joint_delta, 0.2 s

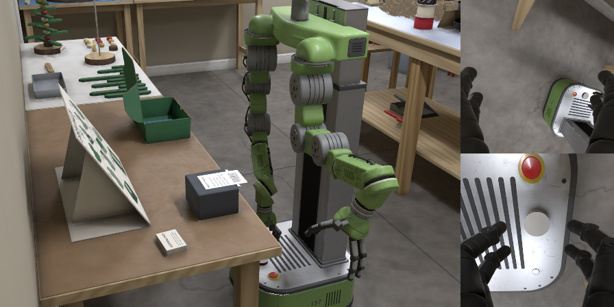R joints -73 -36 51 53 23 -80 96, 151 37 347, 0 0 -100, 100 0 0, 76, tips 19 -46 147, 18 46 147, -18 46 147, -18 -46 146. L joints 83 5 83 17 85 -151 97, 223 630 717, 32 -21 -92, 29 -91 31, 126, tips 18 83 141, 18 -82 142, -18 -83 142, -18 83 142. Torso joints 453. Base. Camera 906 1647 1574, -32 -85 -42, -94 35 1

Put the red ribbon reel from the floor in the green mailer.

R499539459465484544485497t500503500i500496500m500497500r500504500 L500500499501500501500500t500500500i500500500m500500500r500500500 B500500500
